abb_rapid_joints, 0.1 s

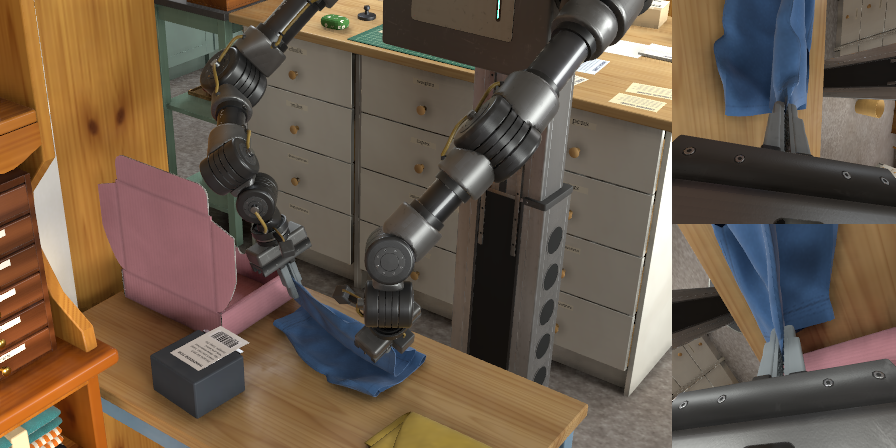R joints 45 23 -73 73 -73 -19 51, 418 -150 69, -21 23 -95, 94 -20 -26, 3. L joints 67 3 -134 40 -42 54 48, 477 113 96, -50 -37 -78, -87 18 47, 3. Torso joints 932. Base. Camera 1644 979 1109, -67 -57 -47, -64 77 0
T_ROB_R: MoveAbsJ [44.5,23.1,-73.1,72.6,-73.2,-19.3,51.1], vmax, fine, tool0;
T_ROB_R: g_MoveTo 3.4;
T_ROB_L: MoveAbsJ [67.5,2.9,-134.4,39.9,-42.3,53.7,48.0], vmax, fine, tool0;
T_ROB_L: g_MoveTo 2.7;
Set_torso [931.8];
Set_base [0.0,0.0,0.0];

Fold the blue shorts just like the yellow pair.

T_ROB_R: MoveAbsJ [45.2,23.5,-73.7,73.7,-73.6,-18.8,52.3], vmax, fine, tool0;
T_ROB_R: g_MoveTo 0.0;
T_ROB_L: MoveAbsJ [68.4,3.6,-134.1,41.9,-42.2,53.0,48.6], vmax, fine, tool0;
T_ROB_L: g_MoveTo 0.0;
Set_torso [926.6];
Set_base [0.1,0.0,0.0];
